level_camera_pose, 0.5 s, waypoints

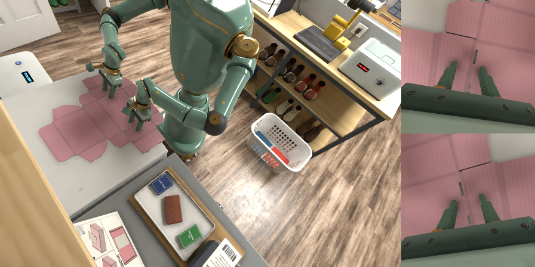R -283 768 624, -24 95 -21, -67 0 74, 44. L -133 768 462, -24 95 -21, -67 0 74, 44. Base. Camera 785, 19 85 50, 98 -22 0
R429692406476595479433500574044 L467692365476595479433500574044 B500500500

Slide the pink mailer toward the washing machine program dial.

R431693408477595480435501576044 L467693366476595480435500576044
